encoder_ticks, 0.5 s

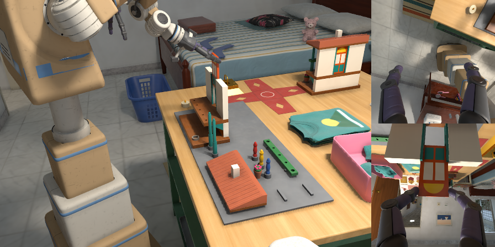R joints 116 -10 -133 105 -76 -26 137, 508 -173 1075, 75 -29 -60, 36 93 0, 57, tips 0 -36 145, 0 37 146. L joints 122 44 -111 114 -83 21 -113, 358 310 1109, 0 0 -100, 0 -100 0, 126, tips 0 75 146, 0 -74 147. Torso joints 597. Base. Camera -229 -1121 1457, 47 75 -47, 82 -56 -7
3365,1938,533,3245,1188,1748,3606,57,0,-36,145,0,37,146,3440,2551,790,3342,1101,2292,758,126,0,75,146,0,-74,147,597,0,0,2048

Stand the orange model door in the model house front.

3341,1931,520,3233,1190,1732,3612,42,0,-6,136,0,-8,129,3440,2552,790,3341,1101,2292,758,126,0,75,146,0,-74,147,597,0,0,2048
